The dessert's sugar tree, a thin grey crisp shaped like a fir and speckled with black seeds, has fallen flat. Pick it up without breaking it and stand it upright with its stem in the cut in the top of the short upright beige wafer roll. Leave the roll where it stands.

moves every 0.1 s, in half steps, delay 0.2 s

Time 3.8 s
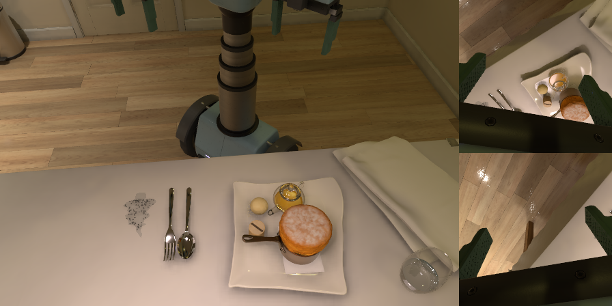C551 R445594429500600500576500435110e407561489 L537591399500600500576500435110e606539427

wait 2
L501504496500496502500
L501508487501490504500e507520494
L504512479502486508500
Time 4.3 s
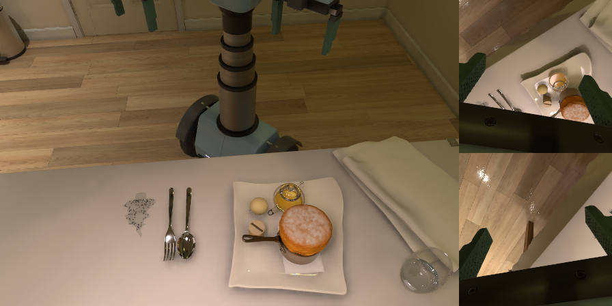C551 R445594429500600500576500435110e407561489 L537591399500600500576500435110e606539427

L502518473502482510500e514546487
L501526467504476511500e512560479
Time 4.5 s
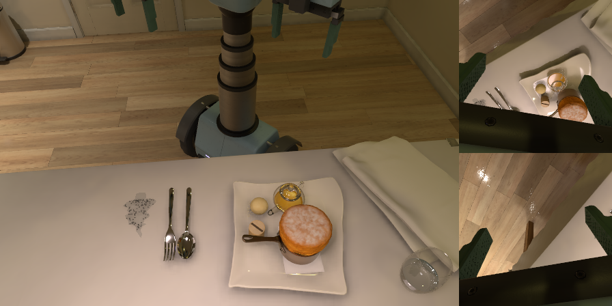C551 R445594429500600500576500435110e407561489 L537593397498600501579502439110e607541427

L496534462507472513500e507568476
L489542459507470513500e502576473
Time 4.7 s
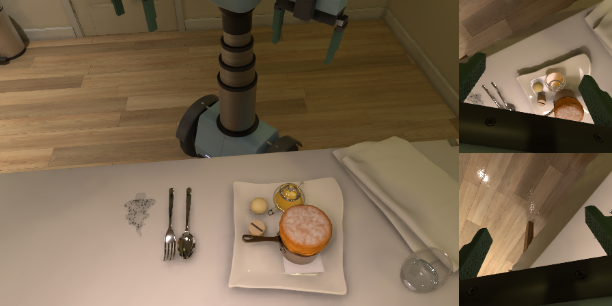C551 R445594429500600500576500435110e407561489 L538595394494600502583506445110e608546426

L481550459509470512500e493584467
L469556460510470510500
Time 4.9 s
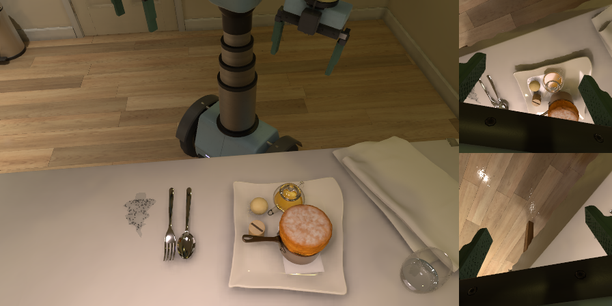C551 R445594429500600500576500435110e407561489 L537599389488599504588512455110e609553423

L453562461512470508500
L440564466511472504500e450590449
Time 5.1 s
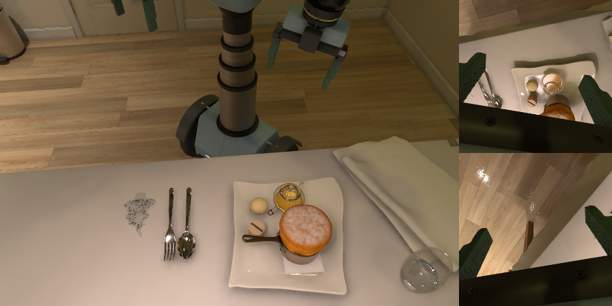C551 R445594429500600500576500435110e407561489 L534605385483598506592518466110e608563419

L424562471511476502500e436570450
L411556476508478498500e424556449
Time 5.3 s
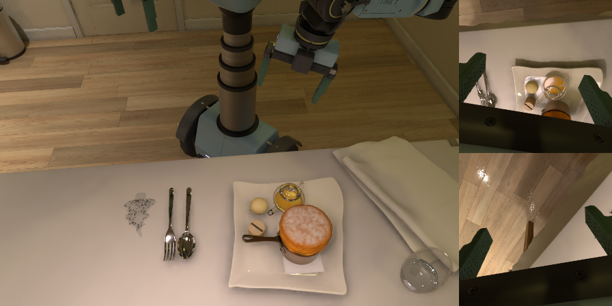C551 R445594429500600500576500435110e407561489 L529612381480598509595522478110e604573414

L402550482503482493500e410550450
L395540485500484490500e400536452
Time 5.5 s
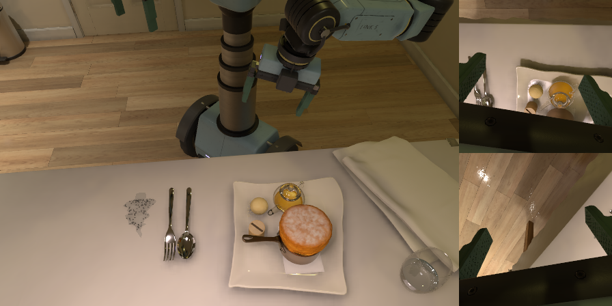C551 R445594429500600500576500435110e407561489 L520618378479597511597522487110e597581408

L392532492496486489500e395520457
L393522496489488488500e394508463
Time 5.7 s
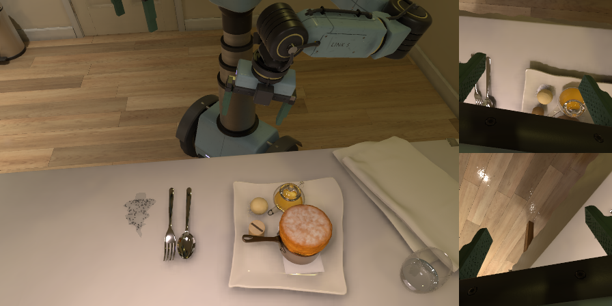C551 R445594429500600500576500435110e407561489 L509623376481598511598519494110e588587403

L399510497485490487500e398494470
L408500499483492487500e401486478
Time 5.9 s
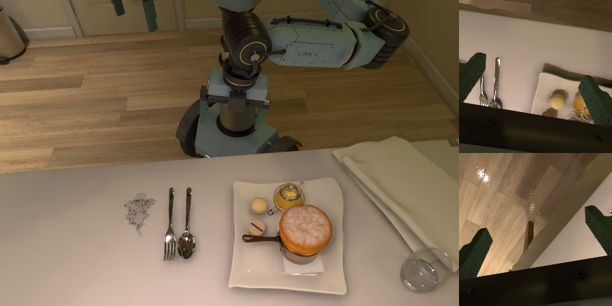C551 R445594429500600500576500435110e407561489 L497627375486599508599514499110e576589398

L416494499479492488500e409480484
L428490499479494490500e420476490
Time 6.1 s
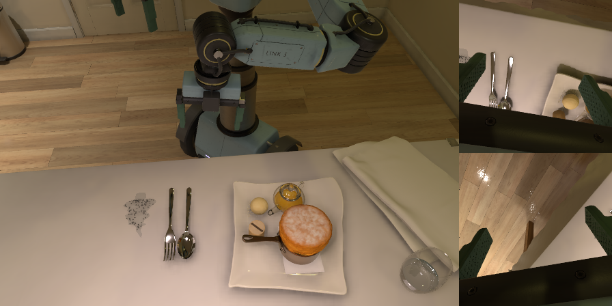C551 R445594429500600500576500435110e407561489 L486628375491600502600509501110e564589395

L441486500480494492500
L451484500480494494500e444476497
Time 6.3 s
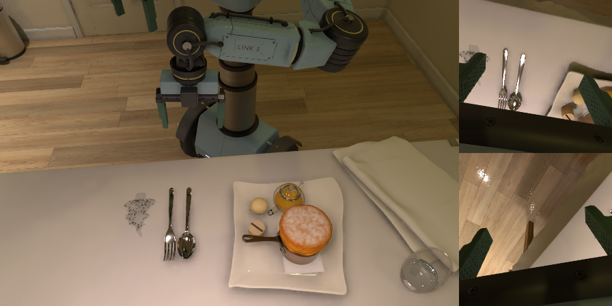C551 R445594429500600500576500435110e407561489 L477627375496600494600504504110e554587393

L463486500485496495500
L475490499489498496500
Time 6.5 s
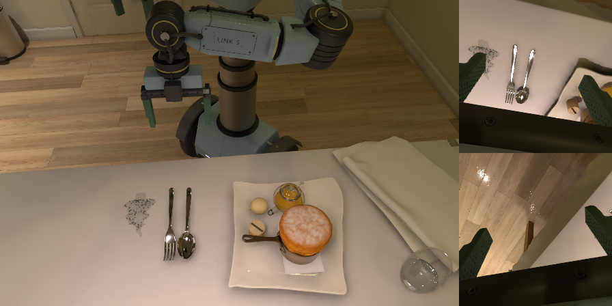C551 R445594429500600500576500435110e407561489 L471625375499599486600502506110e546585392

L487494499
hold
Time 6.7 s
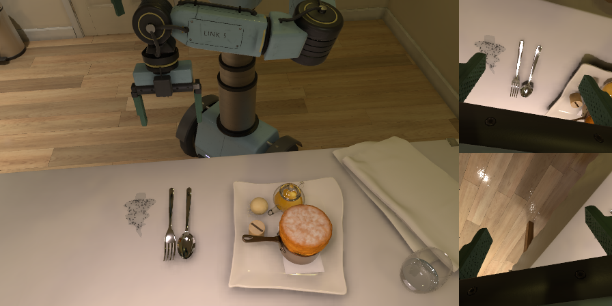C551 R445594429500600500576500435110e407562489 L467624375501598481600500507110e541582392

hold
hold
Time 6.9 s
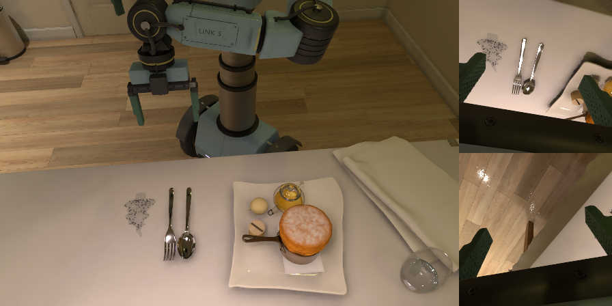C551 R445594429500600500576500435110e407561489 L466623375502598480600500507110e539582392

L494506493498500500497
L488512484496500501489
L479524468492500500500e478500503
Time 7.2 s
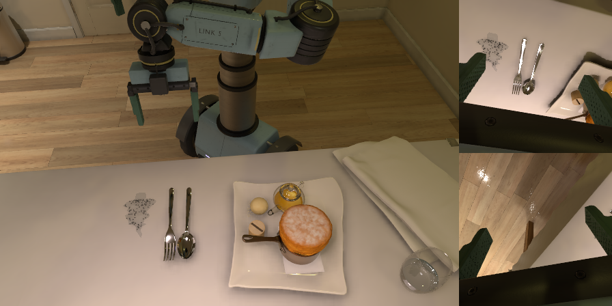C551 R445594429500600500576500435110e407562489 L466623375502598480600500507110e539582392

L468534454489500498488
L457542442487500499500
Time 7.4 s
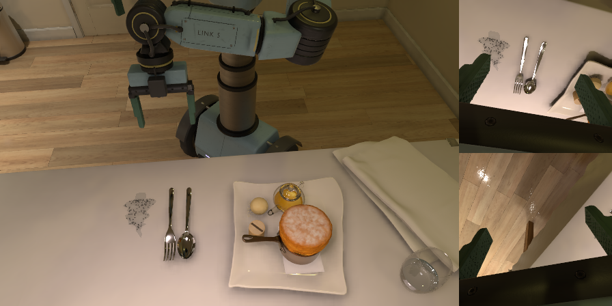C551 R445594429500600500576500435110e407562489 L465624373501598478600500507099e538582393

L451548433484500499489
L450550429482500500500
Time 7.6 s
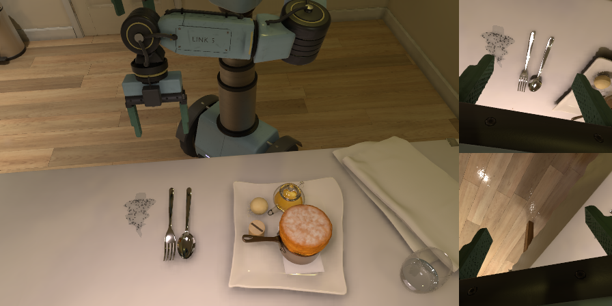C551 R445594429500600500576500435110e407561489 L462628368502597475600500508087e534582393

L450550429484500499492
L454544438485500499500
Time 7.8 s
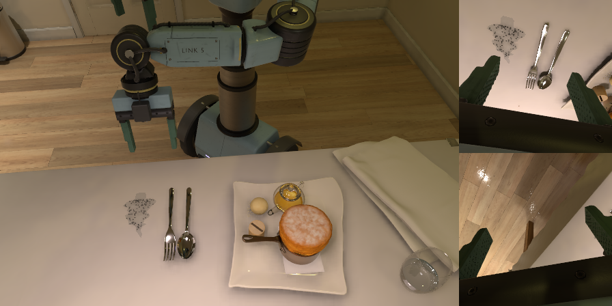C551 R445594429500600500576500435110e407562489 L456633361503595469600500508076e528584395

L461538449486500501497
L470528463490502500500
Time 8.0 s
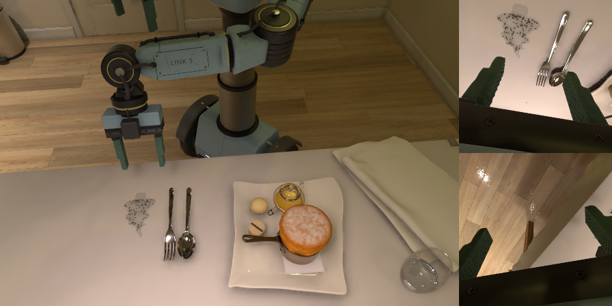C551 R445594429500600500576500435110e407562489 L451639353503593464600500508068e520586398

L481518477494502499500
L492508489496500501500
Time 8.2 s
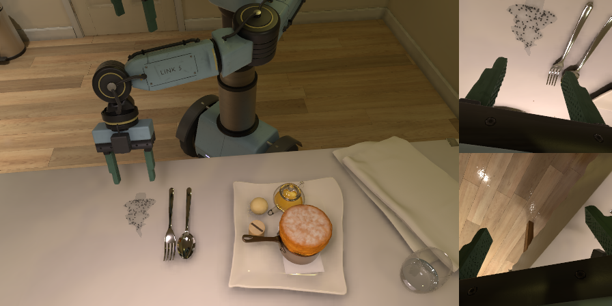C551 R445594429500600500576500435110e407561489 L447643347504591459600500508065e512587401

hold
hold
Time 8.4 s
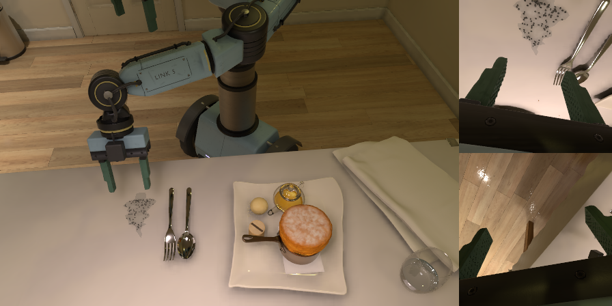C551 R445594429500600500576500435110e407561489 L444645345504590458600499507065e508588404

hold
L498502500
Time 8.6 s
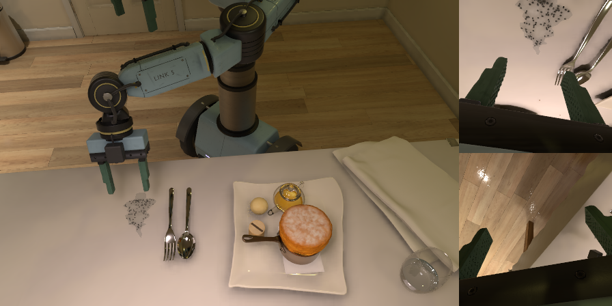C551 R445594429500600500576500435110e407562489 L444645344504590457600500508065e508588404

R500510500e500508500 L500510500e500504500
R500526500e500526500 L500526500e500520500
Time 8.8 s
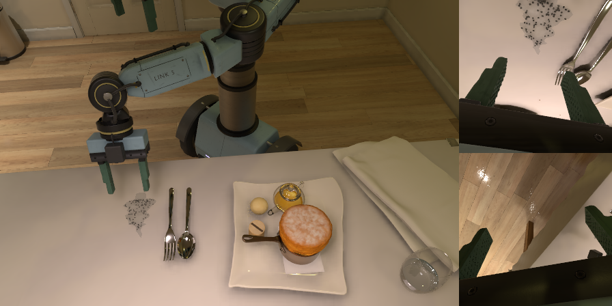C551 R445594429500600500576500435110e407562489 L444645344503590457600500508065e508588404

R500542500e500540500 L500540498e500536500
R500550500e498546500 L500550500e498548500
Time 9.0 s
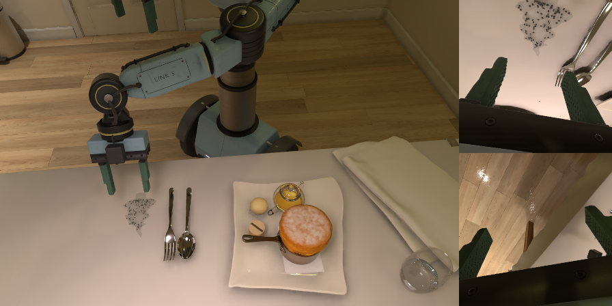C551 R445595429500600500576500435110e407562489 L444647344503590457600500508065e508589404

R500550500e498546500 L500550500e498548502
R500544500e500542500 L500544500e500542500
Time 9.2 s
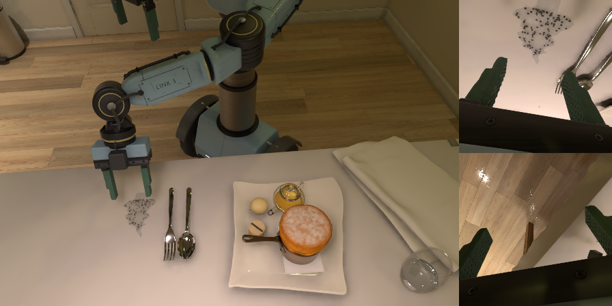C551 R445601429500600500576500435110e407567489 L444652344503590457600500508065e507593404

R500538500e500540500 L500538500e502540500
R500530500e502534500 L500530500e502534498
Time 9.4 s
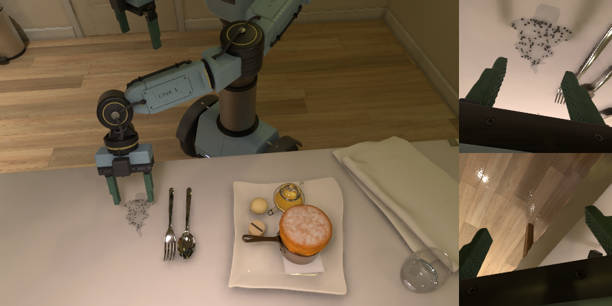C551 R445606429500600500576500435110e406572489 L444658344503590457600500508065e507598404

L500516500
hold
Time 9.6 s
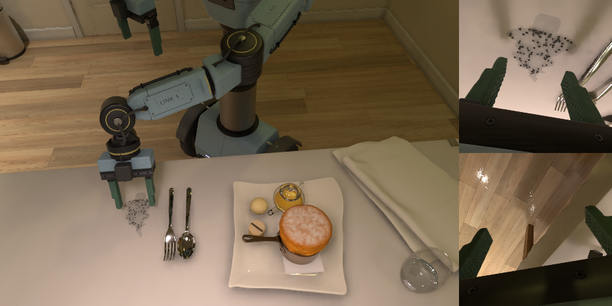C551 R445610429500600500576500435110e406576489 L444662344503590457600500508065e507603404

hold
R500504500 L500502500
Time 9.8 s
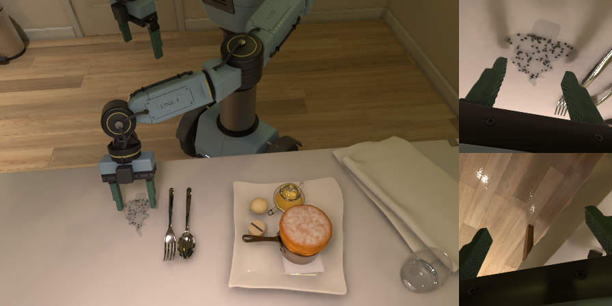C551 R445611429500600500576500435110e407579489 L444663344503590457600500508065e507605404

hold
hold
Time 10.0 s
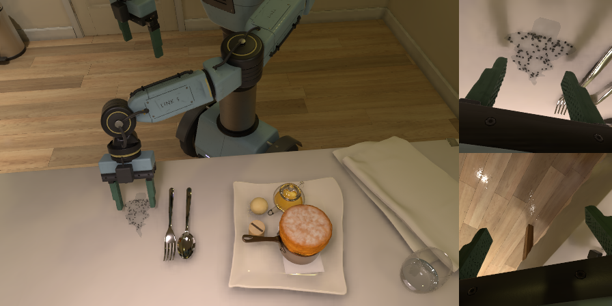C551 R446611429500600500576500435110e407578489 L444663344503590457600500508065e507604404

L500502500
L500506498
L500512498
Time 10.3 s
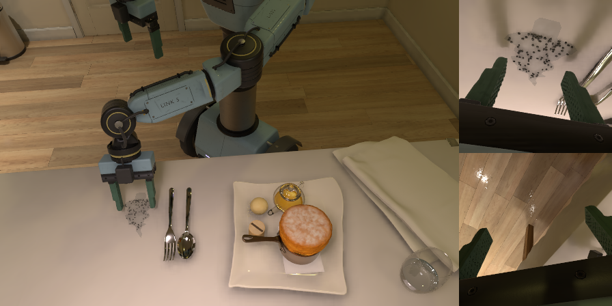C551 R445611429500600500576500435110e407578489 L444663344503590457600500508065e507605404

L498516498
L498516498
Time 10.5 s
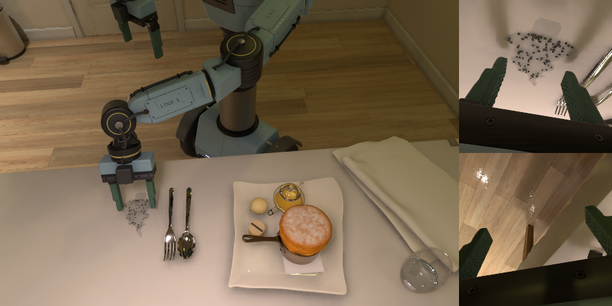C551 R445611429500600500576500435110e407578489 L444664344503590457600500508065e507605404

L498512500
L500508508
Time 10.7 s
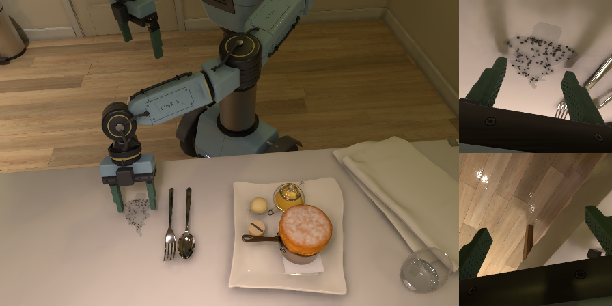C551 R445611429500600500576500435110e407578489 L444665344503590457600500508065e506606405

L499506516
L498502529
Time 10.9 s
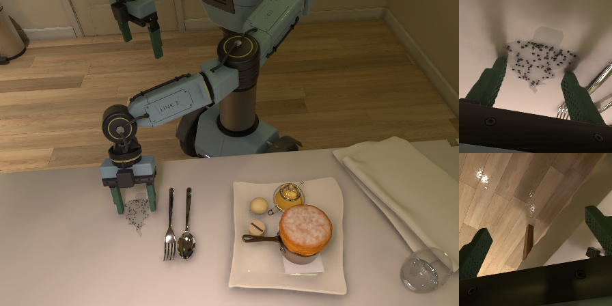C551 R445611429500600500576500435110e407578489 L444667344503590457600500508065e506606406

L497500542
L496500550
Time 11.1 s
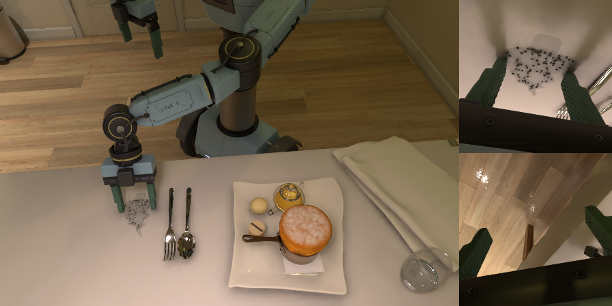C551 R445611429500600500576500435110e407578489 L444667345503590457600500508065e507607405

L497502552
L496500548
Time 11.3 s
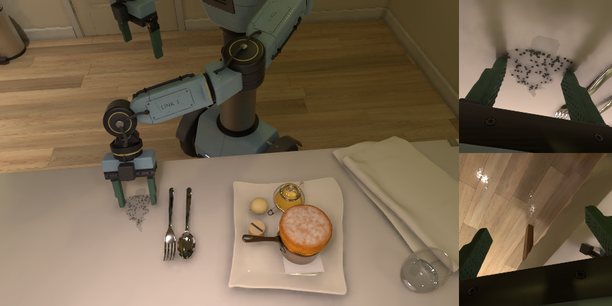C551 R445611429500600500576500435110e407578489 L443667350503590457600500508065e509607403

L495502546
L497502535
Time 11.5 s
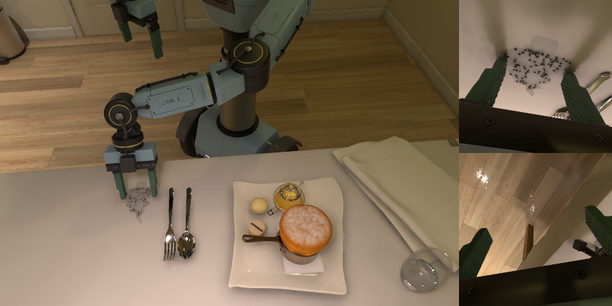C551 R445611429500600500576500435110e407578489 L443667356503590457600500508065e512608402

L499502523
L501498512504500499500
